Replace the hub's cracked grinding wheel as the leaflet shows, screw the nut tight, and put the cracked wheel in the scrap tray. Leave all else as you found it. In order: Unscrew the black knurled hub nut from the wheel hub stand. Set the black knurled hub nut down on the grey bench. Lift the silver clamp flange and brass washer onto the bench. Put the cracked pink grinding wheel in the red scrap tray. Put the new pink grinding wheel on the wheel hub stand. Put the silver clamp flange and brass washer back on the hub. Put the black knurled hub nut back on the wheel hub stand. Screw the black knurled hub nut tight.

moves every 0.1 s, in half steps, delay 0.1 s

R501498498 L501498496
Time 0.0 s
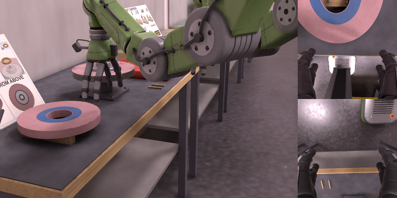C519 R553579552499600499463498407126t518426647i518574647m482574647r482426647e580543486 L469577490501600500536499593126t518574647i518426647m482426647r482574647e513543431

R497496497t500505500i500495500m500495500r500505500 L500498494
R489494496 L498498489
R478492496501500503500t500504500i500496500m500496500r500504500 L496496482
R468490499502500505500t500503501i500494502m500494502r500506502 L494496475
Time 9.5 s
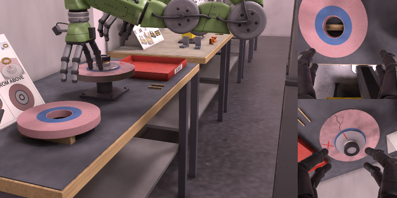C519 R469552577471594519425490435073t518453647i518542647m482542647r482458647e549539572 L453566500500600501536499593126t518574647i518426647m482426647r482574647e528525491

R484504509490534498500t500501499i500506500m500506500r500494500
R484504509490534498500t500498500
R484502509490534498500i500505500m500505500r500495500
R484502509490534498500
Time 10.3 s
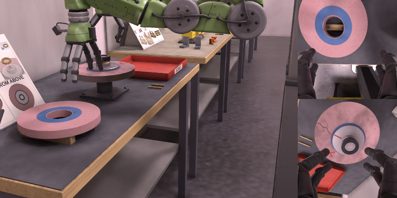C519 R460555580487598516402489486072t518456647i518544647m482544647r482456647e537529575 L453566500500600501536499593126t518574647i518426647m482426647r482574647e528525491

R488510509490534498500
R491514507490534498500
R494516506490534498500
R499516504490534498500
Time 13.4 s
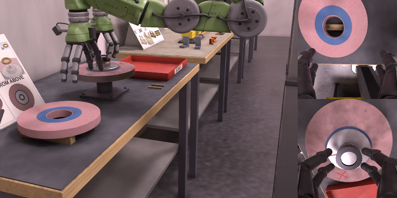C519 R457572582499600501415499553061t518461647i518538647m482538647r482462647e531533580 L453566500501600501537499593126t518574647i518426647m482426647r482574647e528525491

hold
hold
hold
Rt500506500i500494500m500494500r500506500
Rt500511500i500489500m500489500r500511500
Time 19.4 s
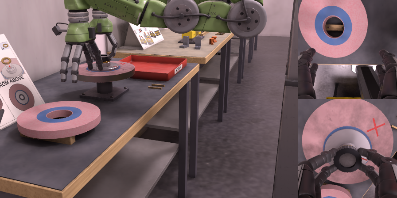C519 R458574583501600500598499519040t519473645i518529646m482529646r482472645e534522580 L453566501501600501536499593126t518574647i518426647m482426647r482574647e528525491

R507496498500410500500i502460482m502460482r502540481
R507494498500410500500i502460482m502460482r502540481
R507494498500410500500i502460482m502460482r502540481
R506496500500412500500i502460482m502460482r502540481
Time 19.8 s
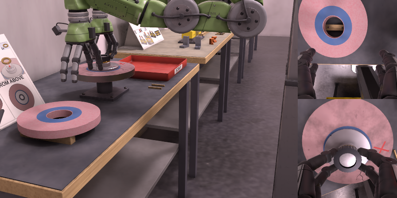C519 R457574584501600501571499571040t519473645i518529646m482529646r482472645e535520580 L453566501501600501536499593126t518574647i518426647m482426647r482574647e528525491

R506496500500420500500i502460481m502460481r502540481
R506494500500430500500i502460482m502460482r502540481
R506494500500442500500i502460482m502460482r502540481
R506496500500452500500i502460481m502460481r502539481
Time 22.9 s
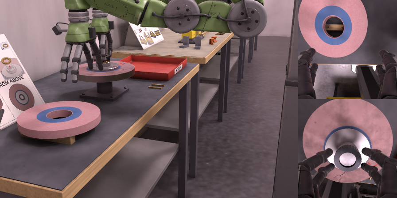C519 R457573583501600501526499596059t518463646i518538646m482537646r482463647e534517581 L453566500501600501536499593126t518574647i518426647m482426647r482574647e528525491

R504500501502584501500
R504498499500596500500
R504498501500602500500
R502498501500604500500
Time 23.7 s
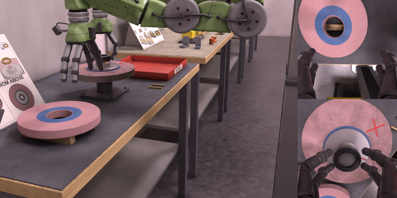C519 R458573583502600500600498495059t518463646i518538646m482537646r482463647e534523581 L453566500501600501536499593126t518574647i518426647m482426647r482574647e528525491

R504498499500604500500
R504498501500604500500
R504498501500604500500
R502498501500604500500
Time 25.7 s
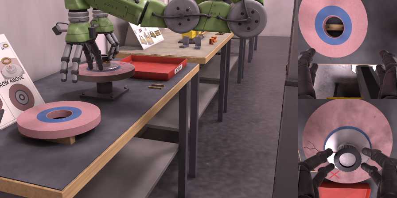C519 R457573582498600500406498534059t518463646i518538646m482537646r482463647e531533581 L453566500501600501536499593126t518574647i518426647m482426647r482574647e528525491

R504498501
Rt500501501i500499501m500499501r500502500
Rt500507501i500493501m500493501r500507500
Rt500508500i500492500
Rt500508498i500489498m500489498r500511498
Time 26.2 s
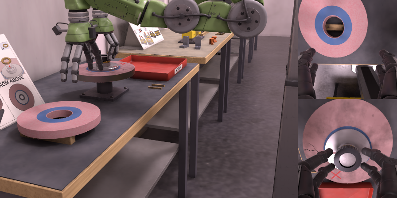C519 R457573582499600500406499535051t518467647i518534647m482534647r482467647e531533581 L453566500501600501536499593126t518574647i518426647m482426647r482574647e528525491

Rt500502500i500499500m500498500r500501500
Rt500505499i500493499m500492498r500507499
Rt500517495i500476493m500476493r500523493
Rt500528490i500461484m500461484r500538484
Rt500528489i500460482m500459482r500540482
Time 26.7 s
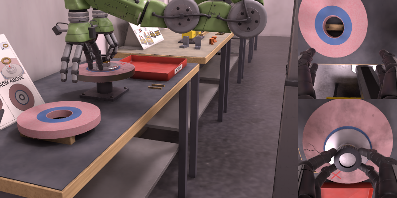C519 R457573582499600500406499535041t519472646i518529646m482529646r482471646e531533581 L453566500501600501536499593126t518574647i518426647m482426647r482574647e528525491

Rt500525491i500463485m500463485r500536485
Rt499522492i500467487m500466487r500533487
Rt499521493i500469488m500469488r500531488
Rt499519493i500471489m500470489r500529489
Rt499518494i500472490m500472490r500528490
R504496501500492500500
R504494501500482500500i500473491r500527491
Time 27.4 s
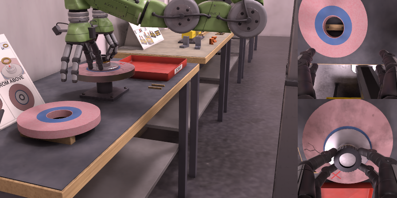C519 R457573582499600500406499534041t519472646i518529646m482529646r482472646e531533581 L453566500501600501536499593126t518574647i518426647m482426647r482574647e528525491

R504494501500472500500
R504492501500460500500
R504492499499448502500
R504494499499438502500
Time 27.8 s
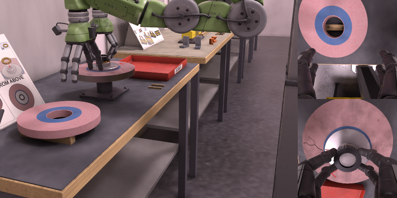C519 R457573582499600500401499515041t519472646i518529646m482529646r482471646e531533581 L453566500501600501536499593126t518574647i518426647m482426647r482574647e528525491

R504494501500426500500
R504494501500416500500m500473491
R504494499500410500500
R504494499500410500500
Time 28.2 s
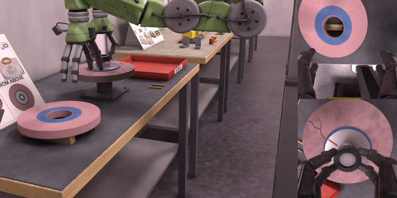C519 R457573582499600499411499454041t519472646i518529646m482529646r482471646e532532581 L453566500501600501536499593126t518574647i518426647m482426647r482574647e528525491

R504494499500410500500
R504494499499408502500
R504496499499410502500
R504496499500410500500
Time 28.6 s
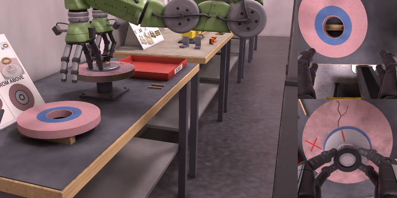C519 R458573582499600499460498408041t519472646i518529646m482529646r482471646e532531581 L453566501501600501537499593126t518574647i518426647m482426647r482574647e528525491

R504494499500410500500
R504494499500410500500
R504496499500410500500
R504496499500410500500
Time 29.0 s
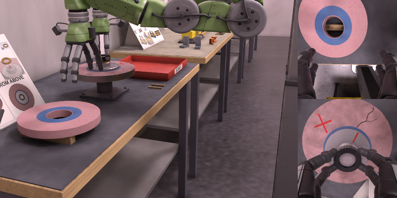C519 R458573582500600499526498404041t519472646i518529646m482529646r482471646e533528581 L453566501501600501536499593126t518574647i518426647m482426647r482574647e528525491

R504496499500410500500
R504494499500410500500
R504494499500410500500
R504496499500410500500
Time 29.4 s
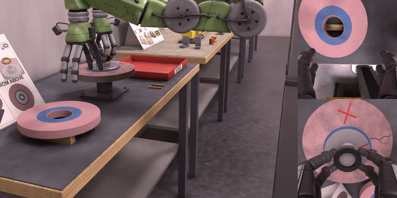C519 R458573583501600499576498435041t519472646i518529646m482529646r482471646e533527580 L453566501501600501536499593126t518574647i518426647m482426647r482574647e528525491

R504496499500408500500
R504496499500408500500
R504494499500410500500
R504494499500410500500
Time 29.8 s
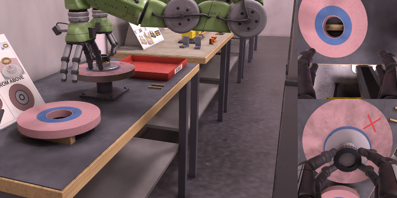C519 R458573583502600500600498506041t519472646i518529646m482529646r482471646e534523580 L453566501501600501536499593126t518574647i518426647m482426647r482574647e528525491

R504496499500410500500
R506496500500410500500
R506494500500410500500
R504494499500410500500
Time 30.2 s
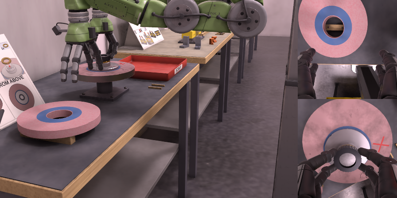C519 R457573584501600501574498567041t519472646i518529646m482529646r482471646e534520580 L453566501501600501536499593126t518574647i518426647m482426647r482574647e528525491

R506496500500418500500
R506496500500426500500
R504494499500438500500
R504494499500450500500
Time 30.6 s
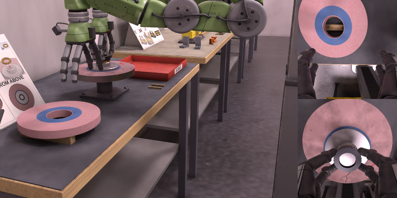C519 R457573583501600502524498597041t519472646i518529646m482529646r482471646e535518580 L453566500501600501536499593126t518574647i518426647m482426647r482574647e528525491

R506494500500462500500
R506496502500472500500
R504496501500484500500
hold
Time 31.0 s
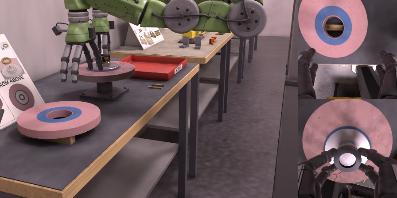C519 R457573583500600502498498600041t519472646i518529646m482529646r482471646e535517580 L453566500501600501536499593126t518574647i518426647m482426647r482574647e528525491

hold
hold
R504498501t500511497i501483495m501483495r501517495
Rt500502500i500497500m500497500r500503500
Rt500499500i500501500m500501500r500499500
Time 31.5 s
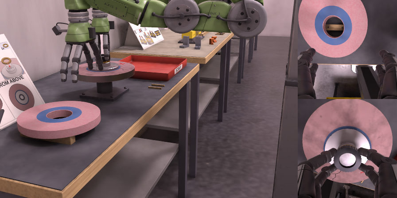C519 R457573583500600502497498600042t519472646i518530646m482530647r482471646e535517580 L453566500501600501536499593126t518574647i518426647m482426647r482574647e528525491

Rt500499500i500501500m500501500r500499500
Rt500498500i500501500m500501500r500499500
Rt500498500i500502500m500502500r500498500
Rt499493500i500506500m500506500r500493500
Rt499493500i500506500m500507500r500493500
Rt500496500i500504500m500504500r500495500
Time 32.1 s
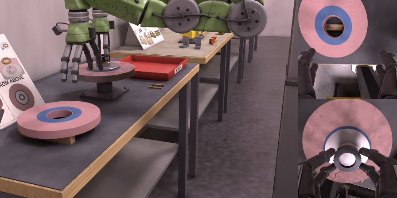C519 R457573583500600502497498600054t519465646i518535647m482535647r482465647e535516580 L453566500501600501536499593126t518574647i518426647m482426647r482574647e528525491

Rr500499500
R504498501500504500500
R504498499500514500500
R504498499500526500500
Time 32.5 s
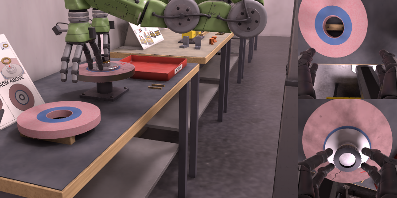C519 R457573583500600502499498600058t519463646i518537647m482537647r482463647e535517580 L453566500501600501536499593126t518574647i518426647m482426647r482574647e528525491

R504500499500540500500
R504500501500554500500
R504498501500566500500
R504498501499578502500
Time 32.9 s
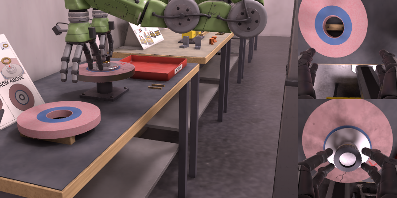C519 R457573583501600502527498596058t519463646i518537647m482537647r482463647e534518580 L453566500501600501536499593126t518574647i518426647m482426647r482574647e528525491

R504498501499592502500
R504498501500600500500
R502496501500604500500
R503498499500604500500
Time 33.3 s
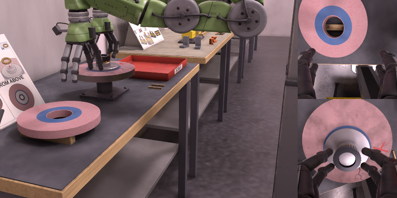C519 R458573584501600501581499559058t519463646i518537647m482537647r482463647e534522581 L453566500501600501536499593126t518574647i518426647m482426647r482574647e528525491

R504500501500604500500
R504500501500604500500
R504498501500604500500
R502498501500604500500
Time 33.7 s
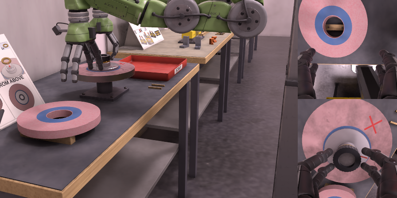C519 R458573583501600500597499475058t519463646i518537647m482537647r482463647e533526580 L453566500501600501536499593126t518574647i518426647m482426647r482574647e528525491

R504498501500604500500
R504498499500604500500
R504498501500604500500
R504498501500604500500
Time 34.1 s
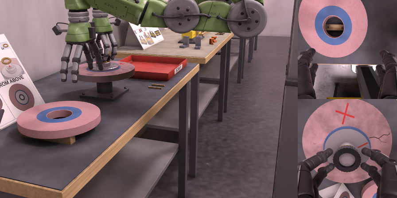C519 R458573582501600499551499414058t519463646i518537647m482537647r482463647e533528580 L453566500501600501536499593126t518574647i518426647m482426647r482574647e528525491

R504498501500602500500
R502498501500602500500
R504500501500604500500
R504498501500604500500
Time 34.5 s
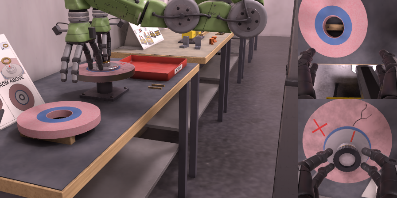C519 R458573582500600499476499403058t519463646i518537647m482537647r482463647e532531580 L453566500500600501536499593126t518574647i518426647m482426647r482574647e528525491

R504498499499604502500
R504498501499604502500
R504498501500604500500
R504498501500600500500
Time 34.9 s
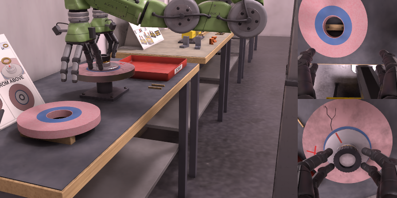C519 R457573582499600499420498440058t519463646i518537647m482537647r482463647e532532581 L453566500501600501536499593126t518574647i518426647m482426647r482574647e528525491

R504498501500590500500
R504498501500578500500
R504498501499564502500
R504498499499552502500
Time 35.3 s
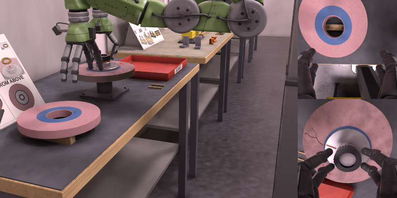C519 R457573582499600501400499504058t519463646i518537647m482537647r482463647e531533581 L453566500501600501536499593126t518574647i518426647m482426647r482574647e528525491

R504498501500538500500
R504498501500524500500
R504498501500510500500
hold
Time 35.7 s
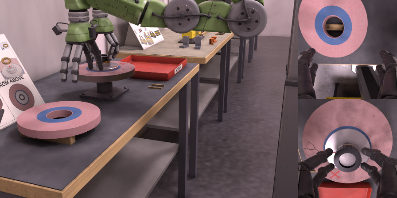C519 R457573582499600501406498534058t519463646i518537647m482537647r482463647e531534581 L453566500501600501536499593126t518574647i518426647m482426647r482574647e528525491

R504498501500500500500
Rt500504500i500496500m500495500r500504500
Rt500510500i500490500m500490500r500510500
Rt500506500i500491499m500492499r500508499
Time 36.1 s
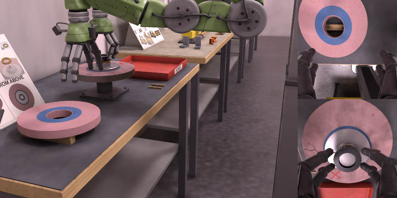C519 R457573583499600501406499535054t519465646i518535647m482535647r482465647e531533581 L453566500501600501536499593126t518574647i518426647m482426647r482574647e528525491

Rt499500500i500499500m500499500r500501500
Rt500504499i500494499m500494499r500505499
Rt500517495i500477493m500476493r500523493
Rt500528490i500461484m500461484r500539484
R504496499t500531488i500457480m500457479r500542480
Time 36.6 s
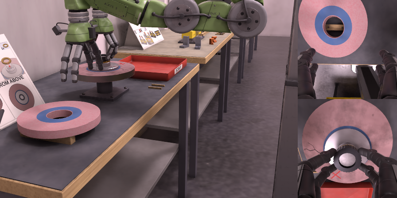C519 R457573583499600501406499535041t519472646i518529646m482529646r482472646e531534581 L453566500501600501536499593126t518574647i518426647m482426647r482574647e528525491

Rt499528489i500460482m500460482r500539483
Rt499525491i500463485m500463484r500536485
Rt499523492i500466486m500465486r500533487
Rt499522492i500467487m500467487r500532488
Rt499522493i500468488m500468488r500531489
Rt499521493i500469489r500530489
Rm500469488
R504494499i500470489
Rt500520493m500470489r500529489
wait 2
R503494499500496500500
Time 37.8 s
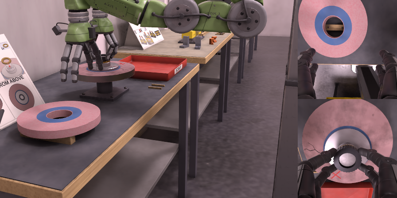C519 R457573583499600501406499535041t519472646i518529646m482529646r482472646e531534581 L453566501501600501536499593126t518574647i518426647m482426647r482574647e528525491

R503492499500488500500
R504492499499478502500
R503494499499466502500
R503494499500454500500
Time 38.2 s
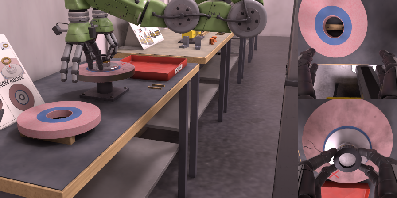C519 R457573582498600500403498523041t519472646i518529646m482529646r482472646e531534581 L453566501501600501537499593126t518574647i518426647m482426647r482574647e528525491

R504492499500442500500
R503492499500430500500
R503494499500420500500
R505494498500412500500
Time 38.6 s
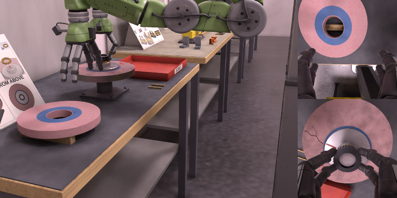C519 R457573582499600500403499478041t519472646i518529646m482529646r482472646e531533581 L453566501501600501536499593126t518574647i518426647m482426647r482574647e528525491

R505492498500410500500
R503494499500408500500
R505494498500408500500
R505494498500408500500
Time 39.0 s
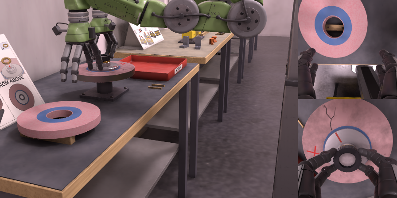C519 R457573582499600499431499427041t519472646i518529646m482528646r482472646e532532580 L453566501501600501536499593126t518574647i518426647m482426647r482574647e528525491

R504494499498408499500
R504494499500410500500
R505494498500410500500i501470489m501469489r501530490
R505494498500410500500t499520493i501470489m501470488r501530489
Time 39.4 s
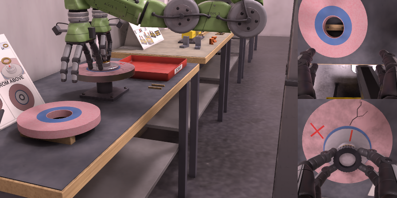C519 R458573582500600499501499400041t519472646i518529646m482528646r482472646e532530580 L453566501501600501536499593126t518574647i518426647m482426647r482574647e528525491

R504494499500410500500i501470489m501470489r501530489
R504494499500408500500
R504494499500408500500i501470489m501470489r501530489
R504494499500410500500i501470489m501470489r501530489
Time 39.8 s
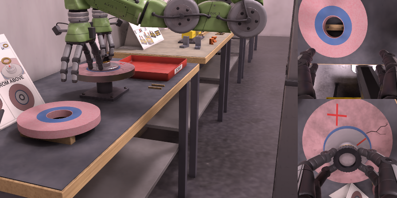C519 R458573583501600499564499423041t519472646i518529646m482528646r482472646e533528580 L453566501501600501536499593126t518574647i518426647m482426647r482574647e528525491

R504494499500410500500i501470489m501470489r501530489
R504494499500410500500i501470489m501470489r501530489
R504494499500410500500i501470489m501470489r501530489
R504494499500410500500i501470489m501470489r501530489
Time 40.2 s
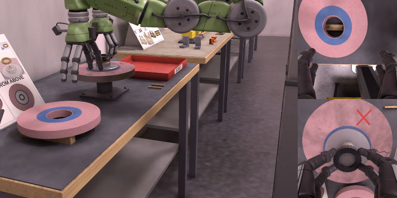C519 R458573583501600500598499480041t519472646i518529646m482528646r482472646e533525580 L453566501501600501536499593126t518574647i518426647m482426647r482574647e528525491

R504494499500410500500i501470489m501470489r502530489
R504494499500408500500i502470489m502470489r502530489
R504494499500410500500i502470489m502470489r502530489
R504494499500410500500i502470489m502470489r502530489
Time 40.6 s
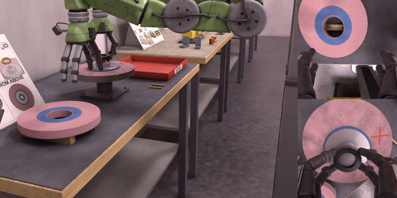C519 R458573583501600501589498546041t519472646i518529646m482528646r482472646e534522580 L453566501501600501536499593126t518574647i518426647m482426647r482574647e528525491

R504494499500410500500i502470489m502470489r502530489
R504494499500412500500i502470489m502470489r502530489
R504494499500422500500i502470489m502470489r502530489
R504494499500434500500i502470489m502470489r502530489
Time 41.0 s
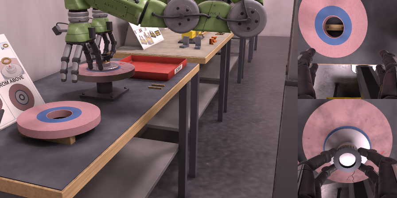C519 R457573584501600501542498591041t519472646i518529646m482528646r482472646e534519580 L453566501501600501536499593126t518574647i518426647m482426647r482574647e528525491

R504494499500444500500i502470489m502470489r502530489
R504494499500454500500i502470489m502470489r502530489
R503492499500468500500i502470489m502470489r502530489
R504492499499478502500i502470489m502470489r502530489
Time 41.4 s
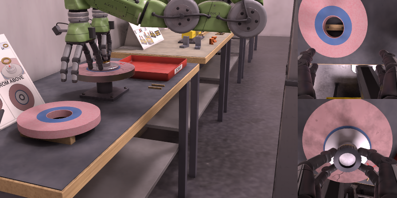C519 R457573583501600501504499600041t519472646i518529646m482529646r482472646e534517580 L453566501501600501536499593126t518574647i518426647m482426647r482574647e528525491

Rt499520494i502470489m502470489r502530489
Ri502470489m502470489r502529489
Ri502470489m502470489r502529489
Ri502470489m502470489r502529489
R504498499t499512497i501481495m501481495r501518495
